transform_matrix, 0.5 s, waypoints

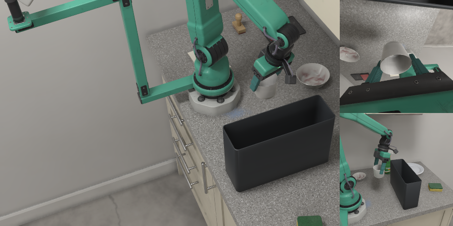R 188 94 204, -29 -15 -94, 29 -96 6, 69. Camera 1284 -429 1385, -67 14 -73, 32 94 -11
matrix: 0.911 0.289 -0.293 0.188 0.256 -0.956 -0.147 0.094 -0.323 0.059 -0.945 0.204; gripper: 0.069

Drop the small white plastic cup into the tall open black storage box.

matrix: 0.946 0.069 -0.318 0.286 0.046 -0.996 -0.079 0.071 -0.322 0.060 -0.945 0.274; gripper: 0.062
